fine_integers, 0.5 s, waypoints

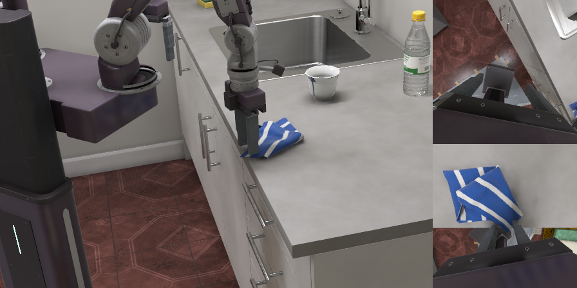R 158 -432 25, -1 0 -100, -53 -85 0, 40. L 343 -24 128, 0 0 -100, 0 -100 0, 110. Camera -1067 -1239 787, 72 53 -46, 55 -83 -9
15805,-43229,2516,-30179,8634,122,4021,34297,-2355,12806,-31395,-3,24,11000

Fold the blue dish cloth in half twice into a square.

15684,-43473,1572,-30199,8660,18,3700,34307,-2352,12792,-31406,-2,20,11000
